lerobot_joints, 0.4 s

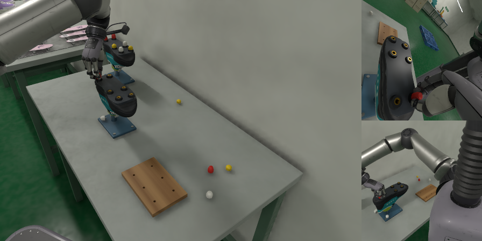R joints 117 33 47 84 133 100 24, 442 -179 185, 1 0 -100, -98 -19 -1, 9, tips 11 29 104, 20 50 105, 4 50 105, -8 36 47. Torso joints 778. Base. Camera -194 -743 619, 73 31 -61, 40 -92 2
{"j1.pos": 117.0, "j2.pos": 32.6, "j3.pos": 46.6, "j4.pos": 84.3, "j5.pos": 132.8, "j6.pos": 100.2, "j7.pos": 24.2, "grip.pos": 11, "thumb_x.pos": 11.4, "thumb_y.pos": 28.6, "thumb_z.pos": 104.1, "index_x.pos": 19.9, "index_y.pos": 49.8, "index_z.pos": 105.2, "middle_x.pos": 4.3, "middle_y.pos": 49.6, "middle_z.pos": 104.8, "ring_x.pos": -8.2, "ring_y.pos": 35.9, "ring_z.pos": 46.9, "t1.pos": 778.1, "forward.pos": 0.0, "left.pos": 0.0, "turn_left.pos": 0.0}

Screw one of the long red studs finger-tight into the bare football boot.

{"j1.pos": 121.7, "j2.pos": 46.5, "j3.pos": 41.3, "j4.pos": 88.2, "j5.pos": 150.3, "j6.pos": 79.5, "j7.pos": 67.3, "grip.pos": 0, "thumb_x.pos": 14.1, "thumb_y.pos": 45.7, "thumb_z.pos": 97.6, "index_x.pos": 18.5, "index_y.pos": 42.2, "index_z.pos": 102.7, "middle_x.pos": 4.4, "middle_y.pos": 43.4, "middle_z.pos": 102.0, "ring_x.pos": -8.2, "ring_y.pos": 35.1, "ring_z.pos": 47.5, "t1.pos": 778.1, "forward.pos": -0.1, "left.pos": 0.1, "turn_left.pos": 0.0}
